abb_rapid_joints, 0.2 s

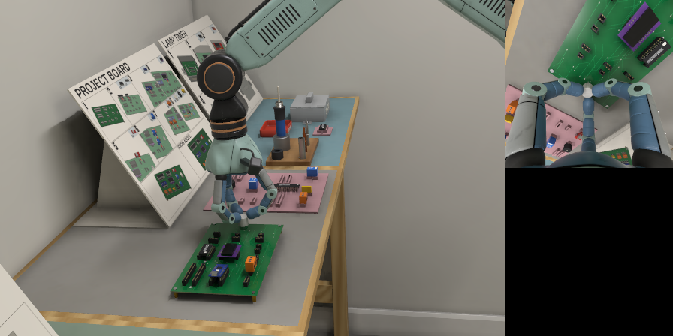R joints -5 36 82 4 56 2, 542 62 883, -5 7 -100, 100 0 -5, 15, tips 0 -17 132, 12 7 132, -13 7 132. Torso joints 230. Camera 397 1049 1354, 11 -93 -36, -99 -9 -8
MoveAbsJ [-4.6,35.5,81.6,4.0,55.9,2.1], vmax, fine, tool0;
g_MoveTo 14.8;
Set_thumb [0.0,-17.2,132.1];
Set_index [12.4,6.5,132.1];
Set_middle [-13.2,7.1,132.1];
Set_torso [229.9];

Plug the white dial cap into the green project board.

MoveAbsJ [-4.6,34.9,81.4,4.0,56.8,2.2], vmax, fine, tool0;
g_MoveTo 20.2;
Set_thumb [0.0,-18.2,132.1];
Set_index [16.4,8.5,132.1];
Set_middle [-15.8,8.5,132.2];
